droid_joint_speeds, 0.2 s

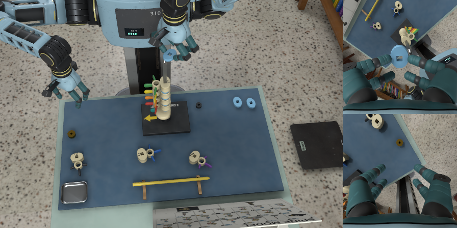R joints 135 68 -114 124 -66 97 -1, 369 -254 179, 0 0 -100, -57 -82 0, 57, tips 19 -37 131, 19 37 131, -19 37 131, -19 -37 131. L joints 150 20 -109 79 -37 106 -78, 387 73 382, 1 1 -100, -71 -71 -1, 26, tips 18 21 110, 19 -22 110, -19 -17 108, -19 17 107. Torso joints 614. Base. Camera 1106 1 1219, -53 5 -85, 8 100 1

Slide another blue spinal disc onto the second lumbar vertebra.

[-0.01, 0.00, -0.01, 0.00, -0.01, -0.01, 0.00, 0.48, 0.000, 0.000, 0.000, 0.000, 0.000, 0.000, 0.000, 0.000, 0.000, 0.000, 0.000, 0.000, 0.02, 0.07, 0.03, 0.37, 0.04, -0.23, 0.21, 0.89, 0.000, 0.000, 0.000, 0.000, 0.000, 0.000, 0.000, 0.000, 0.000, 0.000, 0.000, 0.000, 0.003, 0.000, 0.000, 0.00]
